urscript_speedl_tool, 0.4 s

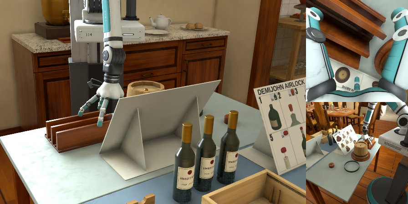R -158 552 1271, -9 99 -9, 99 10 13, 158, tips 0 -108 135, 103 -33 134, 63 86 135, -63 87 135, -102 -33 135. Base. Camera 624, 1 35 94, 100 -4 0

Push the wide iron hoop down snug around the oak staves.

speedl(in_tool([-0.005, -0.002, -0.025, 0.00, 0.00, 0.00]), a=5)
rq_move(0)
set_thumb([0.000, 0.000, 0.000])
set_index([0.000, 0.000, 0.000])
set_middle([0.002, 0.003, -0.003])
set_ring([0.000, 0.000, 0.000])
set_little([0.000, 0.000, 0.000])
set_base([0.000, 0.000, 0.000])
